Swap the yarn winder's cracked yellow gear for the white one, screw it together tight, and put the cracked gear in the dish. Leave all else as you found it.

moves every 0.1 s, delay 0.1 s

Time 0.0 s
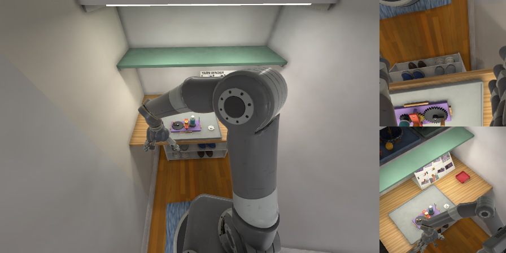C549 R460657347500600500402500518152t500408676i530590678m500590678r470590678e526535296

hold
Ri500503499r500503499
Ri500513494r500513494
Ri500520490r500520490
Ri500528483r500528483
Ri500522485r500522485
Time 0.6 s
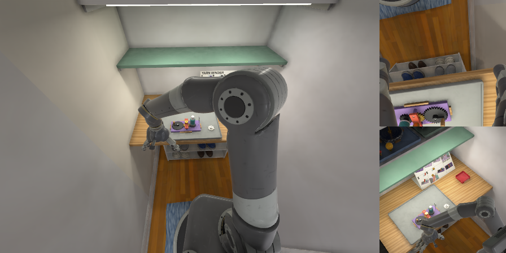C549 R460657347500600500402500518152t500408676i530605671m500590678r470605671e526535296

Ri500512490r500512490
Ri500506494r500506494
Ri500504496r500504496
Ri500503497r500503497
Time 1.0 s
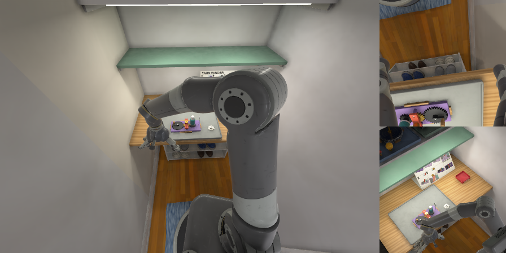C549 R460657347500600500402500518152t500407676i530619662m500590678r470619662e526535296

Ri500503497r500503497 B505500500
B517500500
Ri500503497r500503497 B532500500
Ri500503497r500503497 B545500500
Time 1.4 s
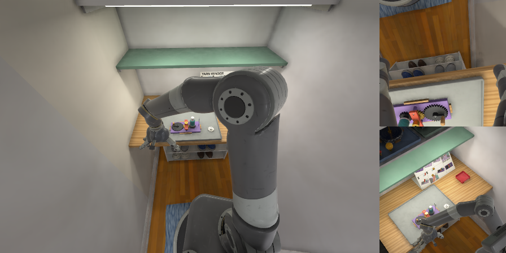C549 R460657347500600500402500518152t500407676i530617663m500590678r470617663e526535297

B551500499
B551500499
Ri500506495r500506495 B544500500
Ri500506495r500506495 B532500500
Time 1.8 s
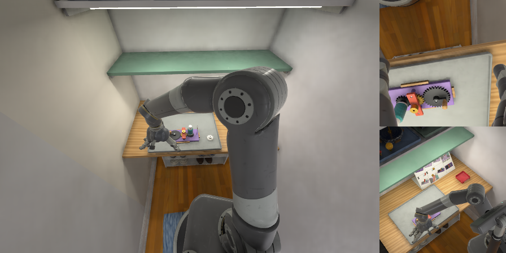C549 R460657347500600500402500518152t500407676i530615665m500590678r470615665e525535293

B516500500
Ri500505496r500505496
Ri500505496r500505496
Ri500505496r500505496
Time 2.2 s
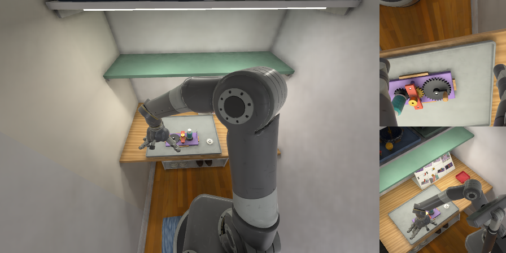C549 R460657347500600500402500518152t500407676i530619662m500590678r470619662e526535297

Ri500504496r500504496
hold
hold
R504499505500506500500t500506500m500494500
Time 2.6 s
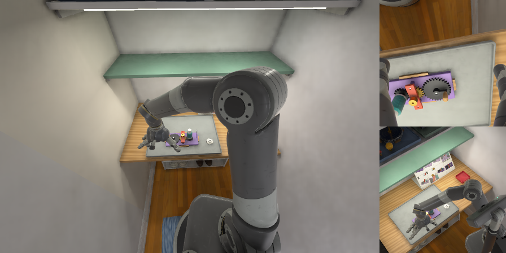C549 R460657347500600500402500518152t500407676i530624658m500590678r470624658e526535296

R509498512500512500500t500512500m500488500
R513497518500518500500t500511500m500489500
R516497523500523500500t500510499m500490499
R517498524500525500500t500508499m500490499
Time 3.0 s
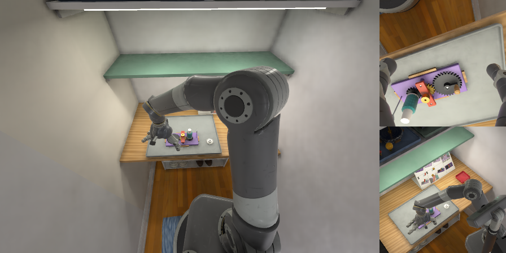C549 R464656353500600500408500538136t500419676i530624657m500578679r470624657e526535297

R517498524500525500500t500507500m500489500
R517498524500525500500t500506500m500488500
R517499525500525500500t500507500m500488500
R518500526501525500500t500507500m500488500
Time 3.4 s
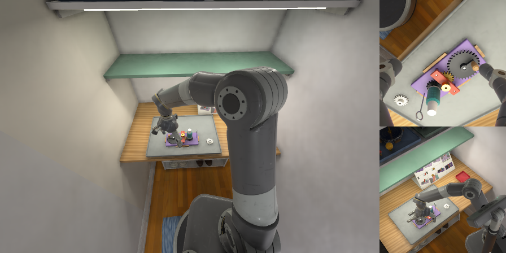C549 R473655365500600499433500574112t500428676i530624657m500563678r470624657e527536300

R518500526501525500500t500508499m500488500
R519501525500525500500t500508499m500488500
R519502526500525500500t500509500m500488496
R519503525500524500500t500509500m500488490
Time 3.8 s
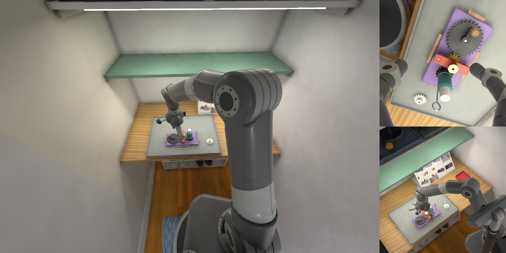C549 R480656375500600500462500592092t500435676i530624657m500550678r470624657e527538303

R517504523501522500500t500510500m500487484
R513503519501517500500t500510500m500488486
R509502512500512500500t500510500m500489492
R504500506500506500500t500512493m500497497
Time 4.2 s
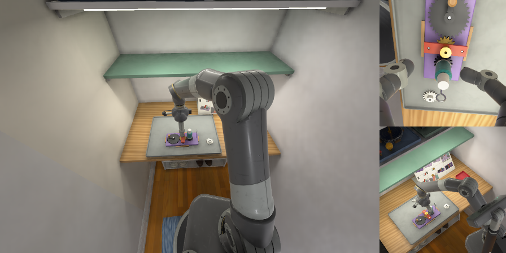C549 R486657384500600500491500600064t500446676i530624657m500533662r470624657e527541307

Rt500512489m500496499
Rt500512485m500497500
Rt500512487
Rt500510492m500498500
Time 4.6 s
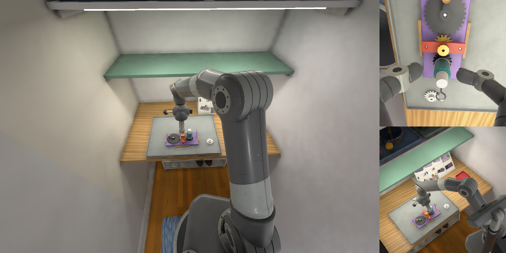C549 R487657385500600500495500600044t500461664i530624657m500529660r470624657e527542308

Rt500507496
Rt500496504m500497499
Rt500492505m500499500
Rt500502500
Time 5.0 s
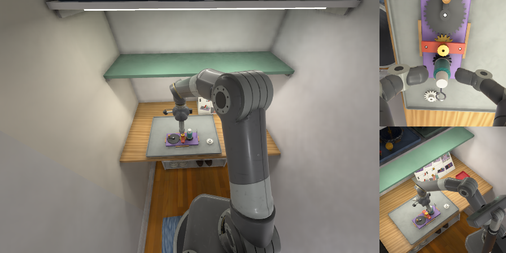C549 R487657385500600500494500600036t500467659i530624657m500526660r470624657e527542308

R500502500500502500500t500506497m500501500
R501508500500506500500
R501514500500510500500
R501518500500514500500
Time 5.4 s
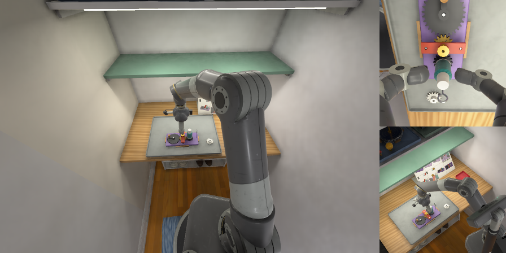C549 R487659385500600500501500600034t500470658i530624657m500527660r470624657e527542308

R501521500500516500500
R501521500501516500500
R500520501501516500500
R500519501500516500500
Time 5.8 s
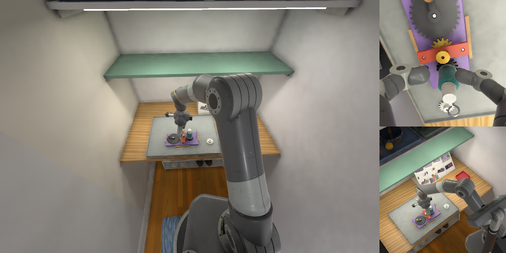C549 R488668385500600500525500597033t500471658i530624657m500527660r470624657e524545311

R500519501500516500500
R501520501501516500500
R500518500501515500500
R500515499500513500500
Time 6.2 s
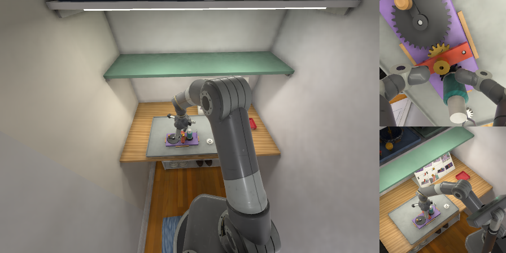C549 R487678386500600500550500587033t500471658i530624657m500527660r470624657e520549315

R499512499500510500500
R500506500
hold
hold
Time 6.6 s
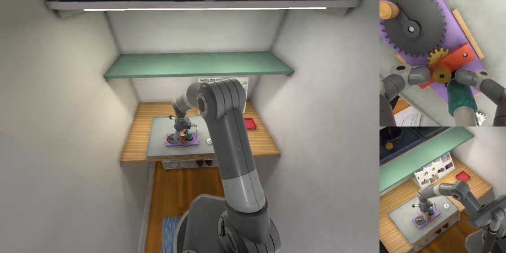C549 R487681386500600500558500582033t500471658i530624657m500527660r470624657e519550315

hold
R500500500500503500500t500505500m500495500
R500500501500507500500t500510500
R500500501500507500500t500509500m500495500
R500500500500504500500t500498500m500495500
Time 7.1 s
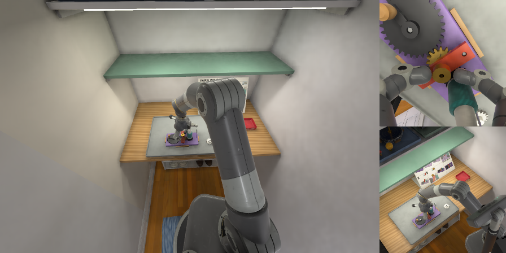C549 R487681386500600500563500578024t500475658i530624657m500523660r470624657e518550315

R501500501500496500500m500495500
R501500501500486500500t500502498i500498502m500494497r500498502
R501500500500469500500t500509495i500493505m500489493r500493506
R500500499500453500500t500513494i500493506m500485491
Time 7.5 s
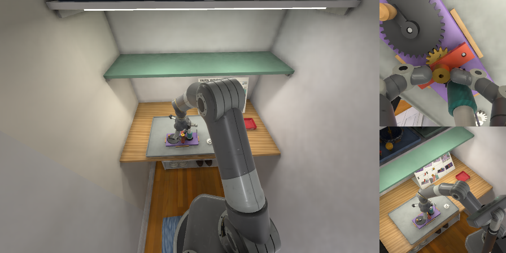C549 R487681386500600500557500582023t500473658i530624657m500519660r470624657e519550316

R501500500500447500500i500492506r500492506
R501499500500446500500t500512495i500492506m500483492r500492506
R501499501500446500500i500492506r500492506
R501499501499449500500t500509496i500495503m500487494r500495503
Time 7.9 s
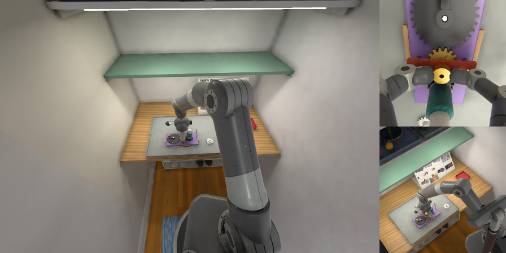C549 R487681386500600500483500599019t500476657i530615664m500519659r470615664e525551318

R502499501499465500500t500503498i500502499m500495498r500502499
R502499501500484501500t500499500i500505496m500501500r500505496
R501499501500500500500t500498500m500502500
R501500501500514500500t500496500m500503500
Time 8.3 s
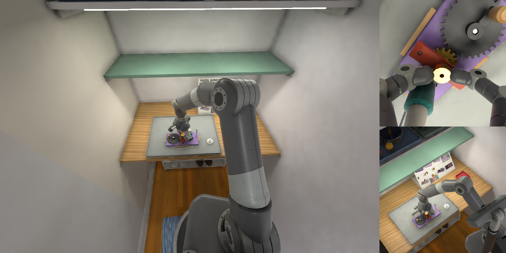C549 R487681386500600500435500576022t500475658i530614665m500521660r470614665e530552320

R500500501500532500500t500495500m500503499
R500500500500547500500
R500499499500554500500t500498500i500503498m500503500r500503498
R500499499500555500500t500505500i500509493m500498501r500509493
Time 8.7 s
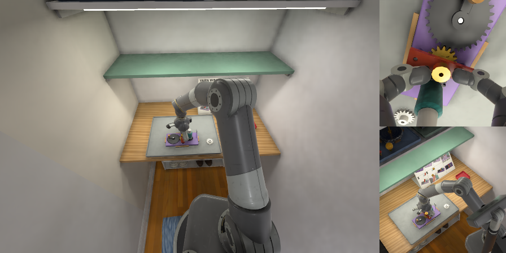C549 R487681386500600500474500597029t500471658i530616664m500523659r470616664e526551319

R500500500500554500500t500506499i500507495m500496499r500507495
R500501500500550500500t500505500i500506495m500498501r500506495
R500500500500535500500t500503499i500501499m500497499r500501499
R501500500501516500500t500506497i500494505m500491496r500496503
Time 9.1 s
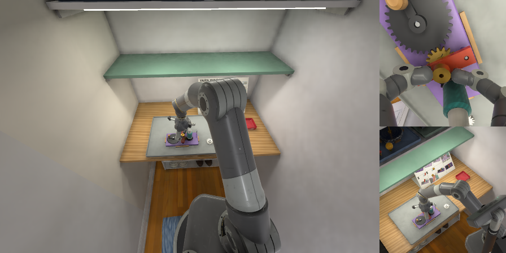C549 R487681386500600500552500585023t500475657i530623658m500521659r470624657e519550316

R501500501501499500500t500510495i500492506m500484492r500494505
R500500501500486500500t500509496i500492506m500487494r500492506
R500499500500469500500t500510496i500492506m500487494r500494505
R501499500500453500500t500509497i500492505m500489495r500496503e518501507
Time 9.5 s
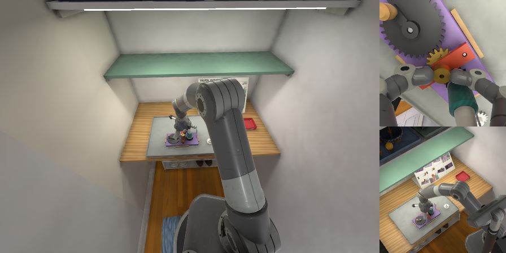C549 R487681386500600500557500582020t500476657i530617663m500519658r470614666e518550315

R501499500500446500500t500507497i500492505m500491496r500498501
R501499500500446500500t500505498i500492505m500493497
R501500500500446500500t500504498i500492505m500495498
R501500500499449500500t500503499i500495503m500497499r500498501
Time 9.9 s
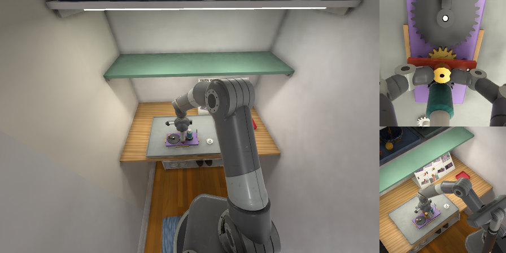C549 R487681386500600501483499599020t500476657i530608669m500520659r470608670e526550318

R501500501499465500500t500501500i500501499m500498500r500500501
R501500501500484500500t500499500i500505497m500499500r500501500
R501500500500500500500t500498500m500501500
R501500500500514500500t500497499m500503499
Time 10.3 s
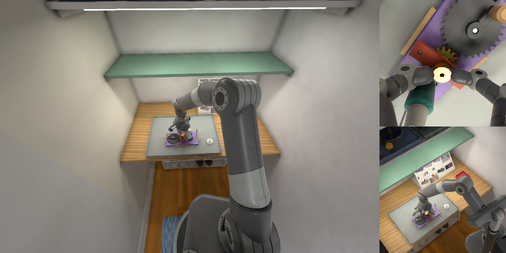C549 R487681386500600500435500576022t500476658i530605670m500521660r470608670e530552320

R501500500500532500500t500495500m500504499
R500500499500547500500t500496500
R499499499500553500500i500506496m500503500r500505496
R499499499500554500500t500505500i500517488m500497501r500516487
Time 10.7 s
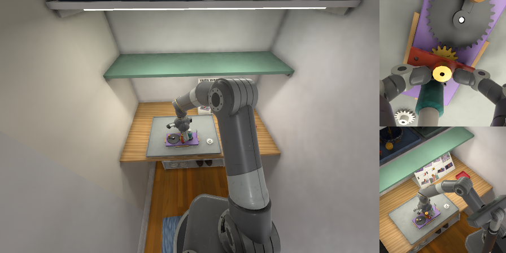C549 R487681386500600500484500599030t500471657i530608669m500525659r470609670e525550318

R500500500500554500500t500504500i500515489m500498500r500514488
R500501500500551500500t500508498i500505497m500492497r500506495
R500500500500535500500t500501500i500503497m500499500r500504496
R500499501500516500500t500504498i500498501m500494498r500499501
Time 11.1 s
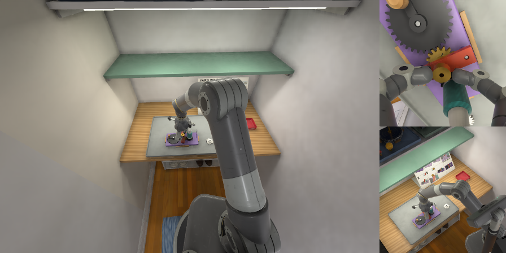C549 R487681385500600500558500581023t500475657i530622659m500521658r470621660e518550315

R501500501500500500500t500508496i500496503m500488495r500494505
R501500500500486500500t500510495i500494505m500484492r500492506
R501500500500468500500i500495504m500487494r500492506
R501500500500453500500t500510497i500495503r500492506
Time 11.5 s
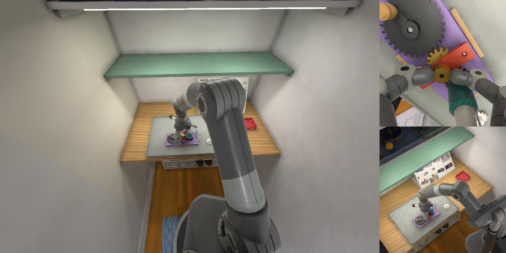C549 R487681386500600500557500582020t500476657i530615665m500519658r470617663e519550315

R501499500500447500500t500508497i500496503m500489496r500492505
R501500500500446500500t500507498i500497502m500491497r500492505
R501500501500445500500t500505498i500495503m500493497r500492505
R501500501500448500500t500503499i500497502m500495499r500495503
